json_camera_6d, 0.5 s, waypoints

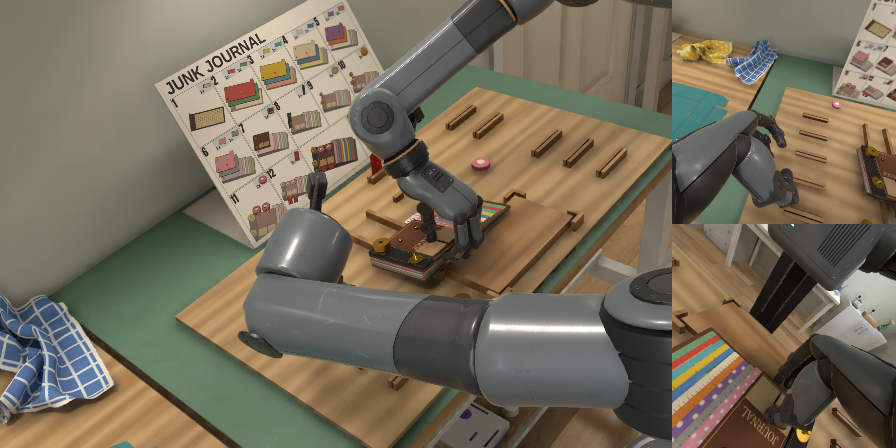R 171 27 1114, 12 79 61, 81 28 -52, 32, tips 17 8 123, 24 55 125, 6 58 125, -13 52 121. L -15 97 929, 53 27 80, 84 -30 -45, 18, tips 17 -22 107, 26 -70 109, 6 -44 75, -13 -40 67. Base. Camera 1581, -14 -78 -61
{"right": {"position": [0.171, 0.027, 1.114], "rotation": [0.579, -0.550, 0.601, 0.806, 0.279, -0.522], "gripper": 0.032, "thumb": [0.017, 0.008, 0.123], "index": [0.024, 0.055, 0.125], "middle": [0.006, 0.058, 0.125], "ring": [-0.013, 0.052, 0.121]}, "left": {"position": [-0.015, 0.097, 0.929], "rotation": [-0.120, -0.913, 0.389, 0.841, -0.301, -0.449], "gripper": 0.018, "thumb": [0.017, -0.022, 0.107], "index": [0.026, -0.070, 0.109], "middle": [0.006, -0.044, 0.075], "ring": [-0.013, -0.040, 0.067]}, "base": [0.000, 0.000, 0.000]}

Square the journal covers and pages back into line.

{"right": {"position": [0.173, 0.032, 1.118], "rotation": [0.580, -0.551, 0.601, 0.803, 0.262, -0.535], "gripper": 0.000, "thumb": [0.018, 0.036, 0.120], "index": [0.024, 0.048, 0.121], "middle": [0.006, 0.056, 0.123], "ring": [-0.013, 0.054, 0.121]}, "left": {"position": [-0.016, 0.097, 0.930], "rotation": [-0.120, -0.913, 0.390, 0.841, -0.302, -0.449], "gripper": 0.019, "thumb": [0.018, -0.022, 0.107], "index": [0.026, -0.070, 0.109], "middle": [0.006, -0.044, 0.074], "ring": [-0.013, -0.040, 0.067]}, "base": [0.000, 0.000, 0.000]}
